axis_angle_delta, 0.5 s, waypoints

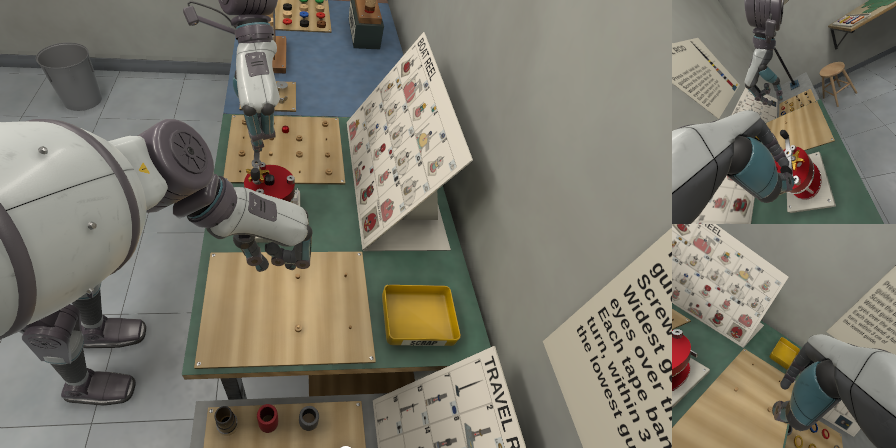R 623 -235 168, 0 0 -100, 100 -1 0, 11, tips 22 36 153, 23 80 155, 9 55 92. L 583 36 183, 0 -2 -100, -26 97 -1, 2, tips 22 -42 153, 24 -73 154, 9 -55 79. Base. Camera 643 -603 728, 11 62 -78, 99 -7 8

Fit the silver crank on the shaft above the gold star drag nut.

right position: 0.0 0.1 0.0; gripper: 1.1; thumb: -0.1 0.0 0.0; index: 0.0 0.0 0.0; middle: 0.0 0.1 0.0
left position: 0.0 0.0 -0.9; rotation: -0.11 0.66 -0.74 0.6; gripper: 0.0; thumb: 0.2 -1.7 -0.5; index: 0.3 1.6 -0.6; middle: 0.0 0.0 0.0
base: -0.1 0.0 0.0
